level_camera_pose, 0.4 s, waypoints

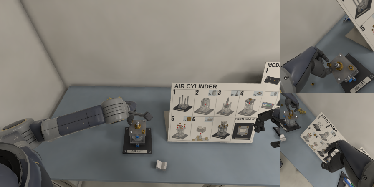R 378 378 200, 0 100 0, -26 0 97, 34, tips 15 22 125, 23 71 125, 6 71 125, -10 41 66, -21 39 60. L -40 540 367, 0 100 1, -21 1 -98, 12, tips 15 -28 124, 15 -66 125, 7 -43 74, -10 -40 66, -22 -39 60. Base. Head 15 45. Camera 668, 0 71 70, 100 0 0
R594595300500600500474500597034t500500500i500500500m500500500r500500500l500500500 L490635342500600501479501402012t500500500i500500500m500500500r500500500l500500500 B500500500 E500500

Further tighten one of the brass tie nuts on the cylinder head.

Rr500500499 L490635342500600501478500402005t500495500i500504500r500500499 E500499
